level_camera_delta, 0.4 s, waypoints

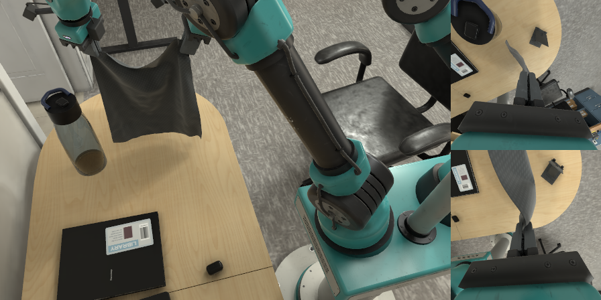R -93 519 738, -38 92 -5, -24 -5 97, 2. L -315 489 692, -4 97 24, 31 -21 93, 2. Camera 862, 0 78 62, 100 0 0

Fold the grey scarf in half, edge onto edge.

R508488537505501484498 L486498523488469494498
